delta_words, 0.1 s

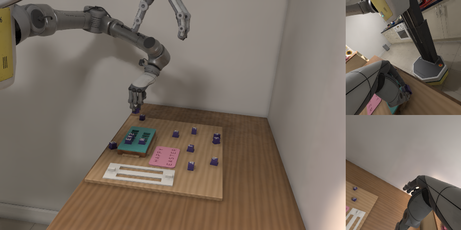R -24 110 931, 0 100 0, 96 0 -27, 104, tips 9 -10 133, 25 112 135, 7 113 135, -11 113 131. L -106 484 1435, -1 100 0, 56 0 83, 6, tips 16 -36 134, 17 -68 135, 7 -48 68, -11 -46 60. Base. Camera 1431, 3 33 94, 100 -9 0

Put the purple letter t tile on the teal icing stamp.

R right 0 tipaway 0 L right 1 up 3 near 14 ccw 9 close 6t501490497i502509497m500500500r500500500
